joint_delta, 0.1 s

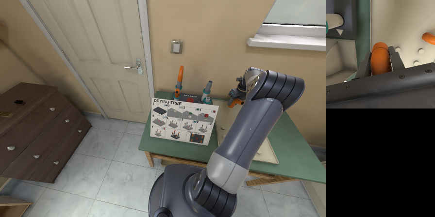R joints 22 50 57 0 74 -43, 590 -219 214, 0 -1 -100, 36 -93 0, 37. Torso joints 508. Base. Head 10 51. Camera 17 165 769, 63 11 -77, 17 -99 0

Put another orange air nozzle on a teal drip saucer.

R454487488505523672463 B500500500
